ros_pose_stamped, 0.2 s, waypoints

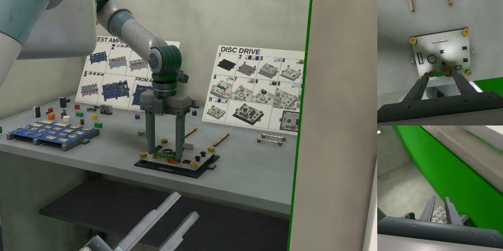R 221 -215 169, 81 36 46, 59 -43 -69, 30. L 354 321 47, 0 0 -100, 71 -70 0, 75. Base. Camera 23 -802 512, 32 89 -31, 94 -33 1
right_pose: {position: {x: 0.2207, y: -0.2149, z: 0.1694}, orientation: {x: -0.505, y: 0.120, z: -0.678, w: 0.521}}
right_gripper: {position: 0.0302}
left_pose: {position: {x: 0.3536, y: 0.3209, z: 0.0471}, orientation: {x: -0.923, y: -0.386, z: 0.001, w: 0.002}}
left_gripper: {position: 0.0750}
base: {forward: 0.0000, left: 0.0000, turn_left: 0.000}

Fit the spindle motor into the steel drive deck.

right_pose: {position: {x: 0.2208, y: -0.2149, z: 0.1694}, orientation: {x: -0.505, y: 0.120, z: -0.678, w: 0.521}}
left_pose: {position: {x: 0.3534, y: 0.3231, z: 0.0660}, orientation: {x: -0.923, y: -0.386, z: 0.001, w: 0.002}}
base: {forward: -0.0001, left: 0.0001, turn_left: 0.000}
